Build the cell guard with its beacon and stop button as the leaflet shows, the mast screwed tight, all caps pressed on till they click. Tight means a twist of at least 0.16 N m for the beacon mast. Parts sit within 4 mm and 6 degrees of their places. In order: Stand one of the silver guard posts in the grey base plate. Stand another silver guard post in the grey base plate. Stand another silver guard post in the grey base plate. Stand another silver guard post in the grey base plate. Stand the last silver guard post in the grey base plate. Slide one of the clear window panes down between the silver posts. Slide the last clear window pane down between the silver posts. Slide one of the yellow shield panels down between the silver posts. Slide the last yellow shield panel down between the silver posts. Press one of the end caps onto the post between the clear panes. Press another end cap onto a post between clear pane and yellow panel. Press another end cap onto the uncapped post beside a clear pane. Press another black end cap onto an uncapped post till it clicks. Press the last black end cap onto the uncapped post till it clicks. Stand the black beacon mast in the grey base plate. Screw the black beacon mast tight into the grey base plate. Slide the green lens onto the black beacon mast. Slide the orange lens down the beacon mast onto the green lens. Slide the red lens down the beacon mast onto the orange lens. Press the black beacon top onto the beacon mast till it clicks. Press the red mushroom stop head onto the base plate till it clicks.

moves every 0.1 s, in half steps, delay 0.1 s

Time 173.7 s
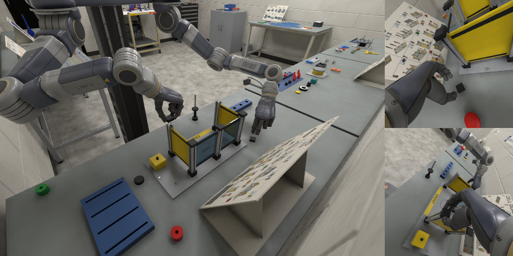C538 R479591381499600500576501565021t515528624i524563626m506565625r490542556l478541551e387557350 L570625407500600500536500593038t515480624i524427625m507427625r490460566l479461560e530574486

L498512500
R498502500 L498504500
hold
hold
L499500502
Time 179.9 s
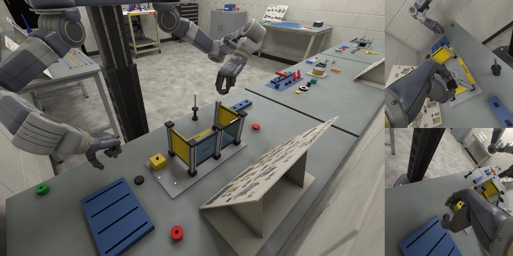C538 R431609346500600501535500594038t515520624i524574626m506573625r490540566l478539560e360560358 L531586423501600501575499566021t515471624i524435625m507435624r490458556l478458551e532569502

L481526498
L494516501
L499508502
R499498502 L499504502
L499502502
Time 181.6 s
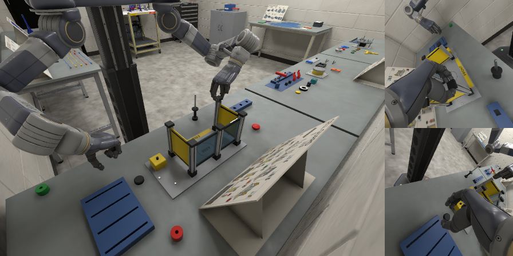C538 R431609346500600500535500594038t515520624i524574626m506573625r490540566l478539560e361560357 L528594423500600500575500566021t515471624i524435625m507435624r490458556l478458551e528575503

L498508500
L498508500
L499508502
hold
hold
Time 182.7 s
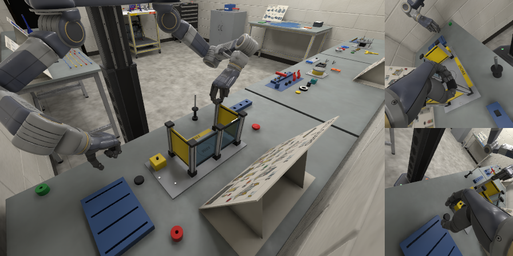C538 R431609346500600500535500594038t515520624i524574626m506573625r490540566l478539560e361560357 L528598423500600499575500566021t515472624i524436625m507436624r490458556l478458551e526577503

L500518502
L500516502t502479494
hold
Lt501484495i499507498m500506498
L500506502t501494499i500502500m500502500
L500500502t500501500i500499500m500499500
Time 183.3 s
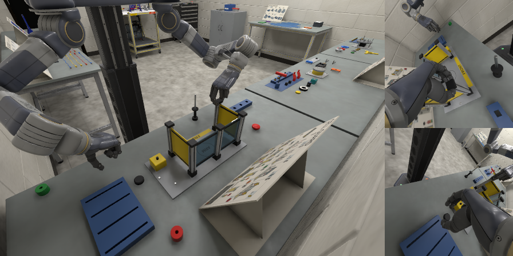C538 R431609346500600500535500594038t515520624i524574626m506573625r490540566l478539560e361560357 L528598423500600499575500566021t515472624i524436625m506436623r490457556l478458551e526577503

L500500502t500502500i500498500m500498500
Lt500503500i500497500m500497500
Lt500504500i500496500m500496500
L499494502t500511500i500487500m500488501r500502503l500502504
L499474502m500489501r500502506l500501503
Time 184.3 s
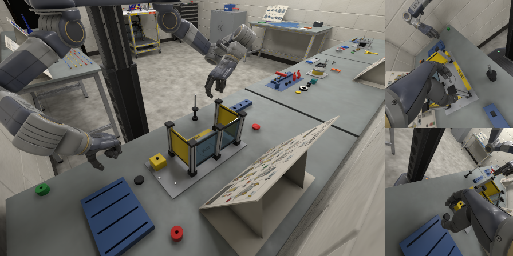C538 R431609346500600500535500594038t515520624i524574626m506573625r490540566l478539560e361560358 L523589428500600500579500562051t515486624i524420625m506420625r490459562l479461556e528572507

L430508570500524500500r500500502l500500502e480484564
L438518560500520502500l500500502e474494554
L452526547500514502500r500501501e468508538
L465530533500510502500r500501501
L476526522r500501501
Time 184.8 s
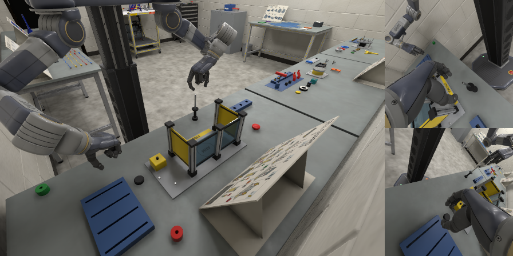C538 R431609346500600500535500594038t515520624i524574626m506573625r490540566l478539560e361560357 L505592445501600499589500545052t515486625i524419625m506420625r490459565l478461559e522570523

L488520511
L495514505
hold
hold
hold
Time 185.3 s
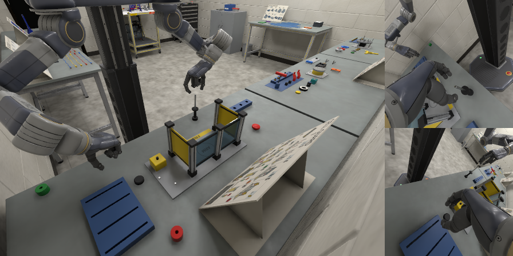C538 R431609346500600500535500594038t515520624i524574626m506573625r490540566l478539560e361560357 L502596448500600500590500543052t515486625i524419625m506420625r490460566l478461559e517574526

hold
L499522502t500498500i500501500m500501500
L499548502t501490499i499505500m500505499r500500499l501500499
L500566502t500497499i500501500m500501499r500500501l501500500
L500578502t500490498i500506499m500506499r500500499l500500499
L499576502t499503500i500501500m500500501r500500501l500500501e473514507
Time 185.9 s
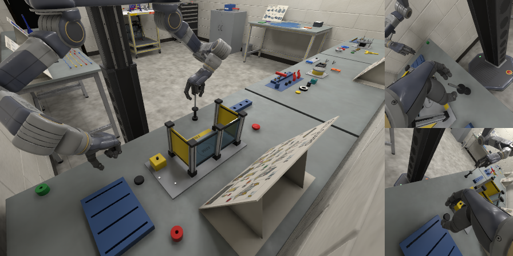C538 R431609346500600500535500594038t515520624i524574626m506573625r490540566l478539560e361560357 L502608448499600500590501543044t515481624i524422625m506422625r490460566l479461559e512577527

L499566502m500500501e481510505
L500552502500502498500t500505501
L498538500
L498520500
hold
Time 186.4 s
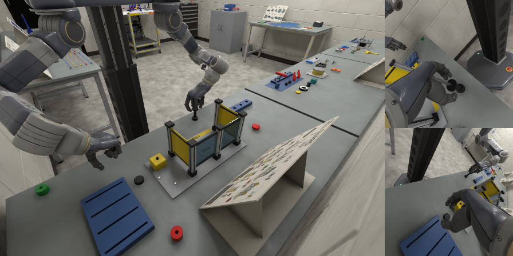C538 R431609346500600500535500594038t515520624i524574626m506573625r490540566l478539560e361560357 L502623448500600500591500542045t515483624i523423625m507423625r490460566l479461560e507581528

hold
hold
R491480496 L500500502t500494500i500505500m500505500
R482462486 L499502502
R465468473500498500500 Lt500495500i500505500m500505500
R452484462e481468496 Lt500496500i500505500m500505500
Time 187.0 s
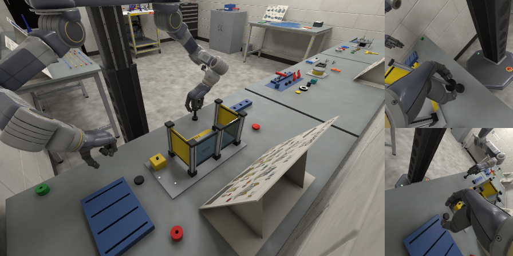C538 R429604344500600500535500594038t515520624i524574626m506573625r490540566l478539560e360558357 L502624448500600500591500542035t515478624i523428625m506428625r490460566l479461560e506581528

R452504462e479466497 Lt500496500i500504500m500505500
R464520470e488484501 Lt500501500i500502500m500506500
R479526482e497502503 Lt500493499i500502500m500503499r500500499l500500499
R491524496e500506502 L500498502t501485497i499505499m500504498r500500497l500500497
R496514501 L500484502t501481495i499506498m500505497l501500497
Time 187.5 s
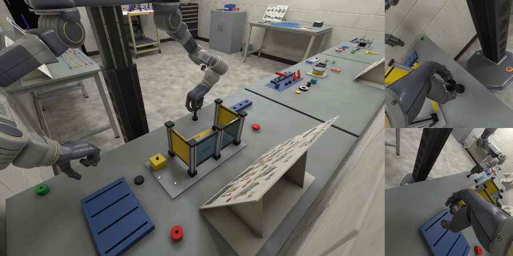C538 R419607336500600501534499594038t515520624i524574626m506573625r490540566l478539560e356554357 L502624448500600500591500542031t515477625i524431626m507432626r490460566l479461559e506581528

L500468502500498500500t501487497r500500497
L499452502500494500500t501487497i499508498m499508497r500500497l501499498
L498438500500492500500t501487497r500500497l500500498
L497422495500488500500t501486497r500500497l500500498
L491414481500482500500t501485496i499509498m500509498r500500497l500500498
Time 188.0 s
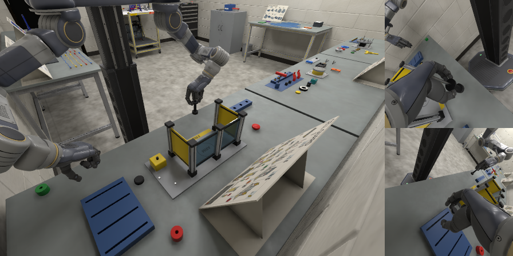C538 R419609336500600500534500594038t515520624i524574626m506573625r490540566l478539560e356554357 L502611448500600500588500547029t516475624i523431625m506431625r490460561l479460555e508579528

R500500502500500498500 L471428449500476500500t501483496l500499498
L447450418500472500500t501481495i499510498m500510497r500499498l500499498e552500434
L427470409500470502500r500499498l500499498
L415482411500468500500
L410490415498468500500r499499499l500499499
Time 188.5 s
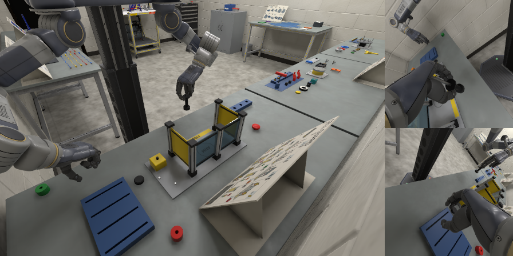C538 R419609336500600500534500594038t515520624i524574626m506573625r490540566l478539560e356554357 L490597430500600501574499567029t515475624i524432625m506432626r491459557l479459552e520579515

L404494418498466500500
R499498502 L403498420498464500500
L405500420498464500500t500481495r500498499
L410504415498462500500
L415508409498462499500
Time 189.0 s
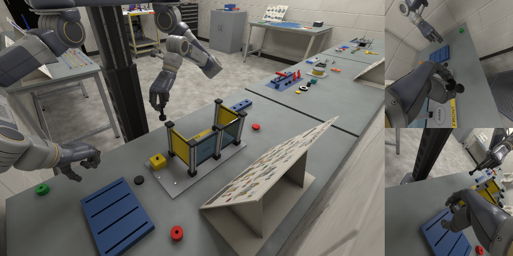C538 R419609336501600500534500594038t515520624i524574626m506573625r490540566l478539560e356554357 L464596407500600502549499587029t515475624i524432625m506432626r490458556l478458551e523582482

L433512399498464499500e462488377
L457516391498464500500e463482398
L496520388496464501500e470482427
L531522390496466499500
L560524397498468499500
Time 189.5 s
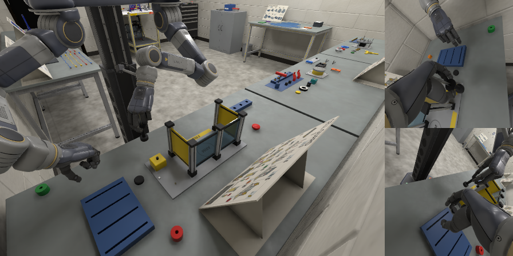C538 R419609335501600500534500594038t515520624i524574626m506573625r490540566l478539560e356554357 L453600377500600501517499599028t514475624i524432625m506432626r490457556l478458551e514579451

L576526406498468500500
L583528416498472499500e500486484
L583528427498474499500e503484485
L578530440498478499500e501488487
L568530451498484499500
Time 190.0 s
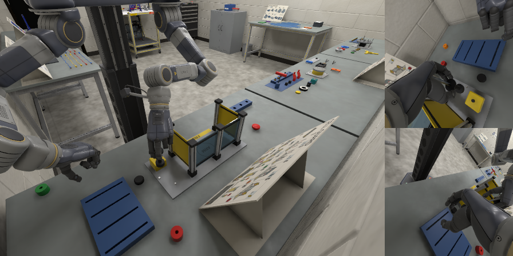C538 R419609335501600500534500594038t515520624i524574626m506573625r490540566l478539560e356554357 L473607353499600501490499599028t514475624i524432625m506432626r490457556l478458551e512575444

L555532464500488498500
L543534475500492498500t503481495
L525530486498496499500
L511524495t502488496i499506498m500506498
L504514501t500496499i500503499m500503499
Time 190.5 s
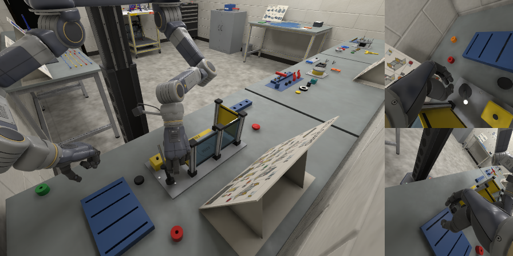C538 R419609335501600500534500594038t515520624i524574626m506573625r490540566l478539560e356554357 L484616345499600500482500598002t517458620i522441623m506441622r490457556l478458551e511574443

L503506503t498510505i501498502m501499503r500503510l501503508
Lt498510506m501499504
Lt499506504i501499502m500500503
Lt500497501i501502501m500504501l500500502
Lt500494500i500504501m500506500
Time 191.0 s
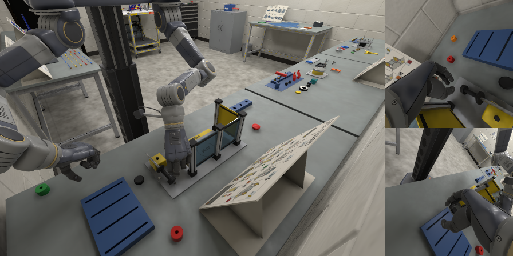C538 R419609335501600500534500594038t515520624i524574626m506573625r490540566l478539560e356554357 L484617345500600500482500598009t515464625i524440625m506442626r490460566l479461559e511575443

Lt500494500i500505500m500506500
L499492502t500507500i500496500m500493500
L499472502t500517499i500486499m500483499
L494456508500504498500t500525500i499483500m500480499
L478456522498514490500t500523500i500479500m500479500
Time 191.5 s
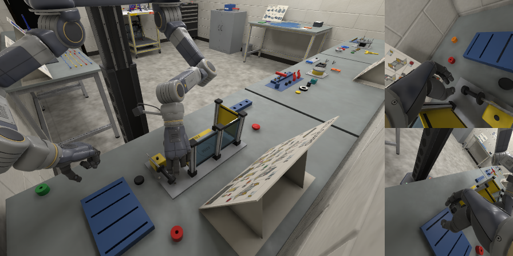C538 R419609335501600500534500594038t515520624i524574626m506573625r490540566l478539560e356554357 L484613345500600500482500598021t515471624i524434625m507435625r490460566l479461559e511574443

L463464534496524482500i500486500
L452478540494532477500m500492500
L449488543493538473500e511500510
L449496543493538471500e511500510
L451500543493538473500e506502509
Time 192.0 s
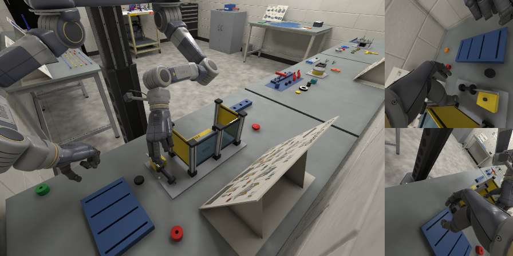C538 R419609336501600500534499594038t515520624i524574626m506573625r490540566l478539560e356554357 L473606354519598492511506599058t515490625i524417625m507417625r490460566l479461559e513574445

L451504543493540473500e506502509
L453506542493540473500e506500507
L456510539494536475500e505498505
L457512537492532477500
L461514536493530479500
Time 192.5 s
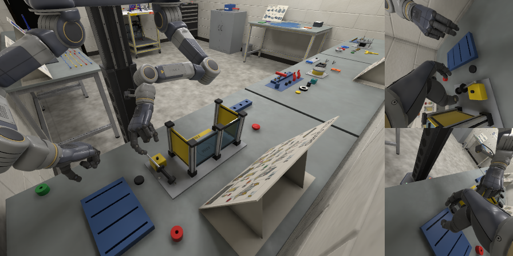C538 R419609335501600500534500594038t515520624i524574626m506573625r490540566l478539560e356554357 L461608364538589475547505588058t515490625i524417625m507417625r490460566l479461559e515574447

L465518533495526481500
L470522528496520484500
L475522523498514490500
L483520516499508496500
L492518510
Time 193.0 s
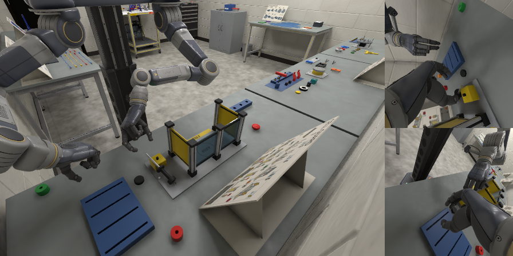C538 R419609335501600500534500594038t515520624i524574626m506573625r490540566l478539560e356554357 L452613370544582463563500577058t515490625i524417625m507417625r490460566l479461559e514576448

L499512504
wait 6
L501500504
hold
L501498504
L501498504
